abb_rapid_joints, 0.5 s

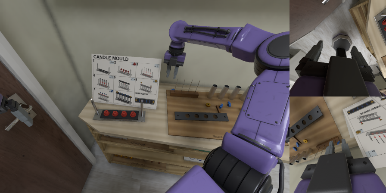R joints 162 48 9 84 -19 -98 -94, 495 -476 1063, 0 0 -100, 82 58 1, 26. L joints 158 14 23 90 5 -90 49, 511 185 1106, 0 0 -100, 0 -100 0, 94. Torso joints 705. Base. Head -34 43. Camera 118 -47 1426, 60 -41 -69, -56 -83 0
T_ROB_R: MoveAbsJ [161.6,48.2,8.5,83.6,-18.5,-98.5,-94.3], vmax, fine, tool0;
T_ROB_R: g_MoveTo 26.3;
T_ROB_L: MoveAbsJ [157.8,13.9,23.0,89.5,5.1,-89.7,49.4], vmax, fine, tool0;
T_ROB_L: g_MoveTo 94.0;
Set_torso [704.7];
Set_base [0.0,0.0,0.0];
Set_head [-34.1,43.4];

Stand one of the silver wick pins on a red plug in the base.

T_ROB_R: MoveAbsJ [148.3,51.9,13.6,65.4,-19.9,-101.5,-116.2], vmax, fine, tool0;
T_ROB_L: MoveAbsJ [157.9,14.0,22.9,89.7,5.1,-89.7,49.4], vmax, fine, tool0;
